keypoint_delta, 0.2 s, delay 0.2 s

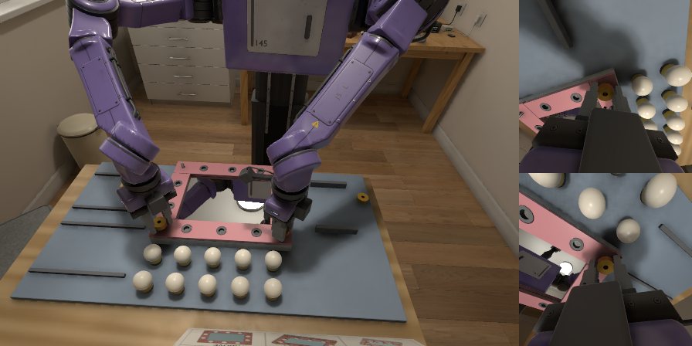R -211 512 363, 0 100 0, -74 0 -67, 29. L 65 512 350, 0 100 0, -55 0 -84, 28. Base. Camera 1398, 2 70 72, 100 -3 0

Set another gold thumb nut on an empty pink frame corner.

R501504499500500480495500525 L501504499488499534512499467 B500500500
